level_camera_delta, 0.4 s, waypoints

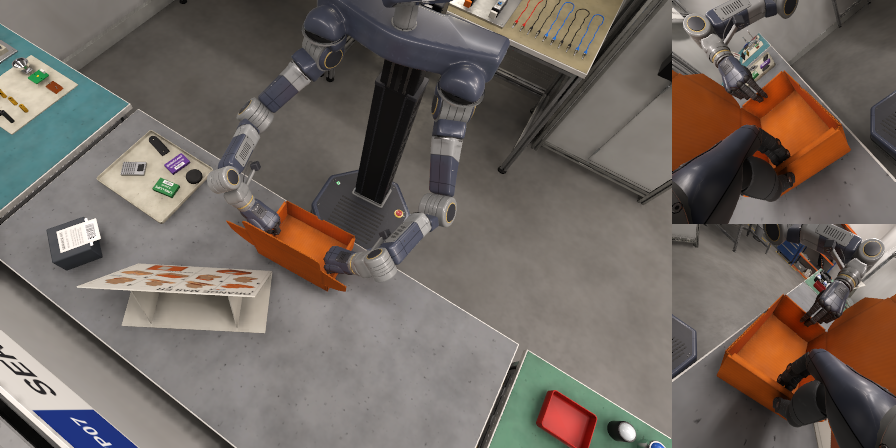R -149 1114 514, 0 100 0, 87 0 -49, 5, tips 15 36 124, 24 55 126, 6 56 125, -10 43 56, -22 42 51. L 69 1114 392, 0 100 0, 87 0 -49, 5, tips 15 -37 124, 23 -57 125, 6 -57 126, -10 -43 56, -22 -42 50. Base. Camera 1183, 5 90 43, 100 -5 0

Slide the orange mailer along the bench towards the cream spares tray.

R499500500500502500495t502516494i499490497m500492496r500500500l500500500 L500500500500501500495t501484495i499508497m499510496r500500500l501501500 B500386511
